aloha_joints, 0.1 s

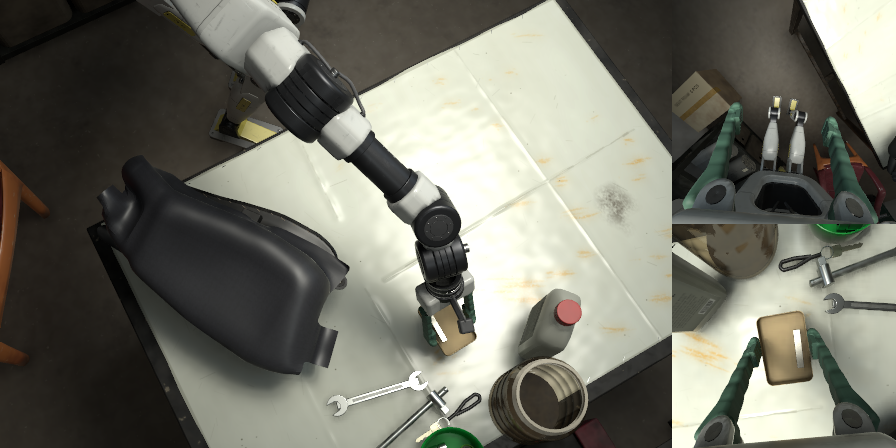R joints -48 141 20 49 -30 24 -15, 713 -708 62, 25 -24 -94, -70 -72 0, 72. L joints 168 16 -100 115 -72 42 -168, 428 80 393, 0 0 -100, 0 -100 0, 124. Torso joints 390. Camera 585 -1036 1541, -9 30 -95, 96 28 0
[2.940, 0.271, -1.746, 2.003, -1.258, 0.732, -2.932, 1.00, -0.844, 2.455, 0.352, 0.863, -0.523, 0.412, -0.262, 0.58, 0.390]

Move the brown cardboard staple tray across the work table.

[2.940, 0.270, -1.746, 2.002, -1.258, 0.732, -2.932, 1.00, -0.823, 2.453, 0.345, 0.878, -0.536, 0.415, -0.265, 0.53, 0.390]
